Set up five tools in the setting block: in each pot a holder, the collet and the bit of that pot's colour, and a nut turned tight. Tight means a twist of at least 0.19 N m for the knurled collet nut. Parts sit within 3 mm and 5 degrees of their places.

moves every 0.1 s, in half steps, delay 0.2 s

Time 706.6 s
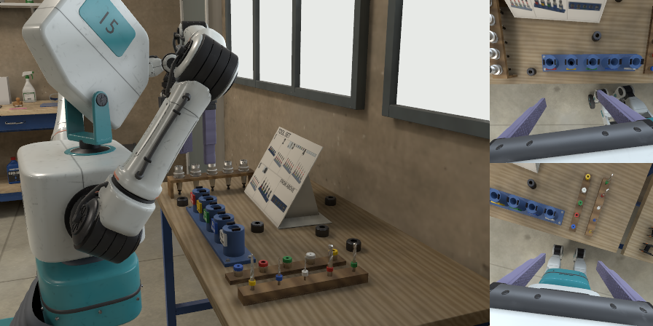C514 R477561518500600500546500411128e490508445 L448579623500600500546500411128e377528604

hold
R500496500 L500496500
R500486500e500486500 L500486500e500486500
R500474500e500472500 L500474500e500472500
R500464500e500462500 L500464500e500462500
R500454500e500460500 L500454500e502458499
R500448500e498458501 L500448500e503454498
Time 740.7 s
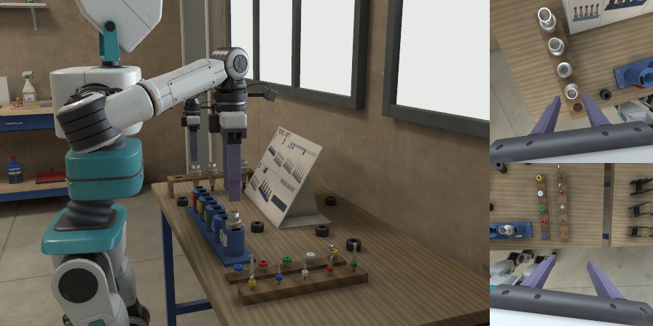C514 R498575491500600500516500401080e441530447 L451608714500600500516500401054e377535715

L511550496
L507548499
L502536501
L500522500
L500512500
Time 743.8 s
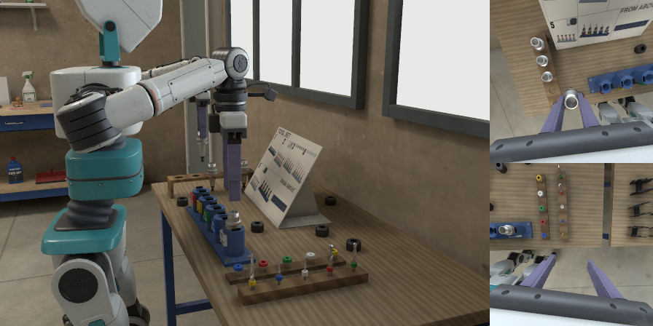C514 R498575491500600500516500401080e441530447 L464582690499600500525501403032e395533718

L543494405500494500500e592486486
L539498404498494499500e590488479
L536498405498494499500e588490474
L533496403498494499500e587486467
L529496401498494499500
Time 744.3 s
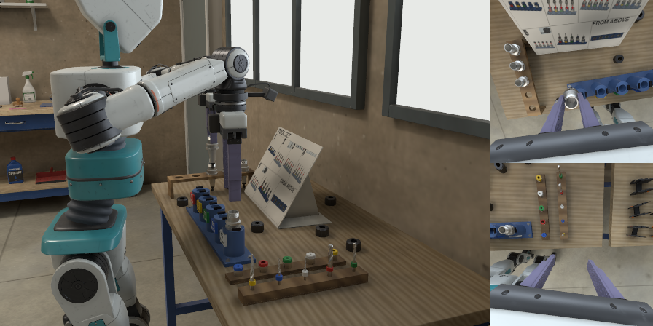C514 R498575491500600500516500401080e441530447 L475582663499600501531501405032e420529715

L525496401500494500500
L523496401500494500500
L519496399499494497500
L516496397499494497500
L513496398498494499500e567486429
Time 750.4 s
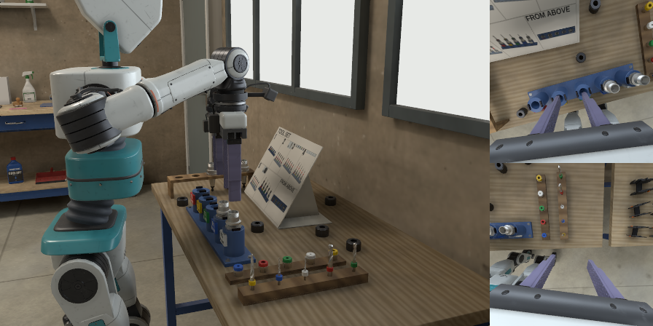C514 R498575491500600500516500401080e441530447 L482597624501600500521500402054e454530694

L484498604
L485498605502502501500
L485500605
L485502607
L485502605
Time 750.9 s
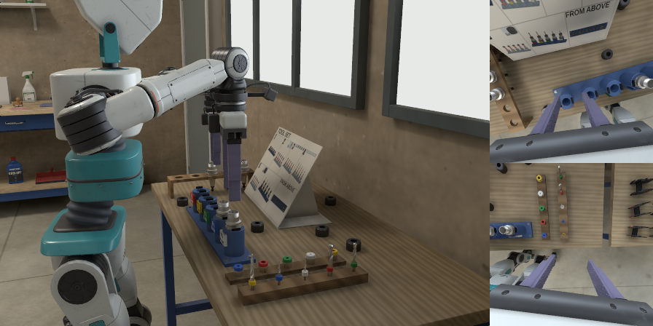C514 R498575491500600500516500401080e441531447 L478596653500600499519499402054e430531711

L484500604
L484500604501502498500
L484504604
L485506605502502501500
L485508605
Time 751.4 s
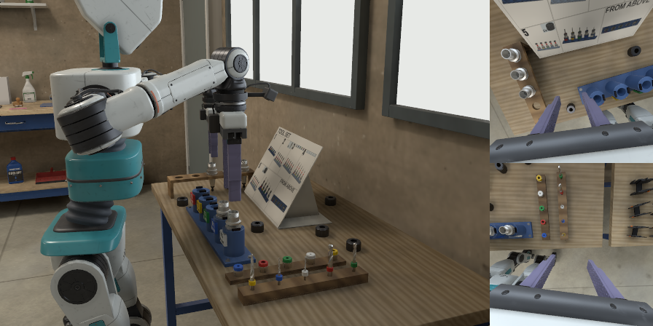C514 R498575491500600500516500401080e441531447 L473597682500600499518499402054e407534717

L485514605
L485520601
L487530582
L492538558
L495536531503502499500
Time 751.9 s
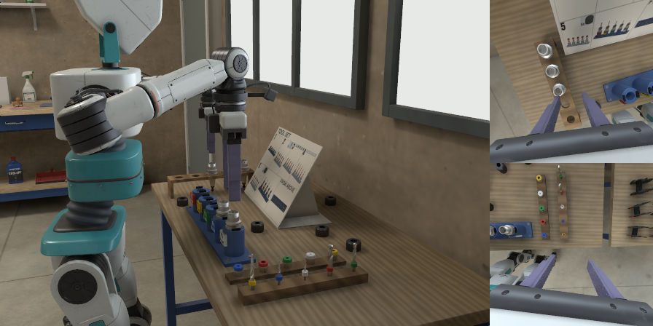C514 R498575491500600500516500401080e441531447 L469600711500600499517499402054e394535718

L499528508
L500516500
hold
hold
hold
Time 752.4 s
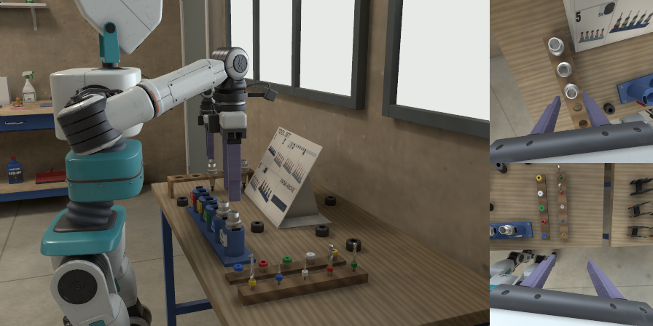C514 R498575491500600500516500401080e441531447 L467608719500600500516500401054e392536718

hold
L507524499
L512548499
L507550499
L501538498
L500522500
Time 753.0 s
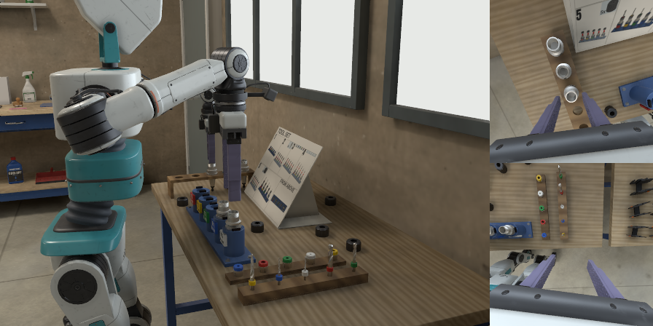C514 R498575491500600500516500401080e441531447 L469614719500600500516500401054e394536718

L500512500
hold
hold
L500500500500500500460
L500500500500500500460
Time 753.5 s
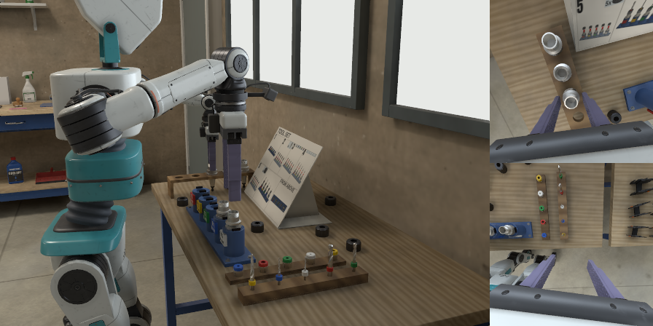C514 R498575491500600500516500401080e441531447 L469620719500600500516500401054e395537718

L500500500500500500460
hold
L500500500500500500465
L500500500
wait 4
L500470500
L500438500
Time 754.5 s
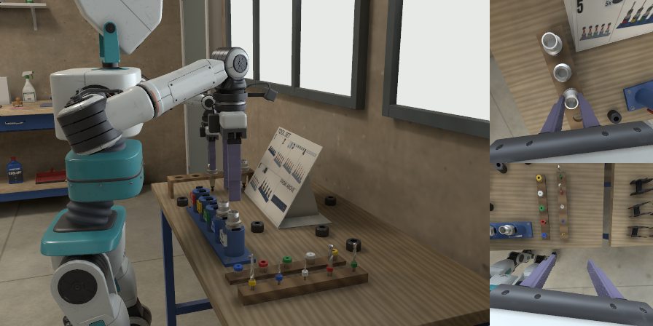C514 R498575491500600500516500401080e441531447 L469620719500600500516500401032e395537718

L503410499500496500500
L501396494500494500500
L504394482500494500500
L504402467500492500500e511486500
L508418444500492500500e518486499
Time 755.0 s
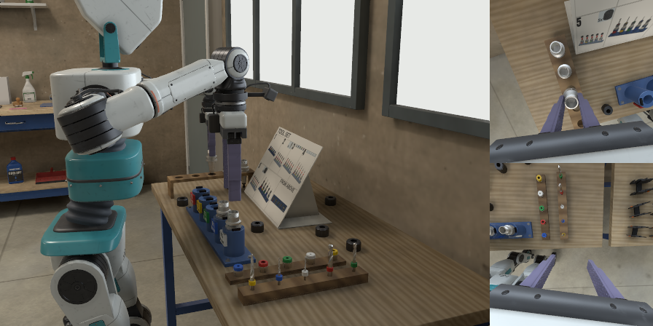C514 R498575491500600500516500401080e441531447 L469602718500600500519500402032e394536718

L509436423500494500500e525488498
L511460406500494500500e532490497
L512478400498492499500e534488498
L511488398498492499500
L511494398497494501500
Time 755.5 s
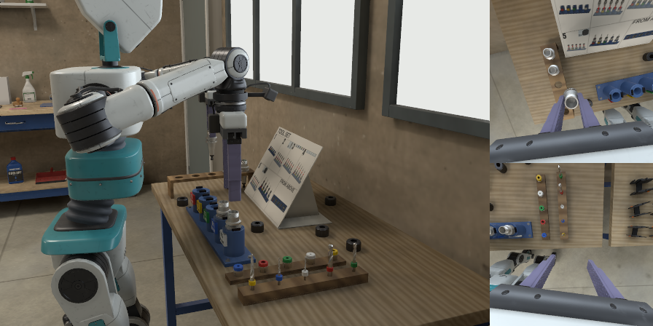C514 R498575491500600500516500401080e441530447 L471583701500600501525501403032e400532718

L512498396499494502500
L512496396500494500500
L510496395498494499500e566484484
L509496397498492499500e572480477
L511496398498492499500e580482468
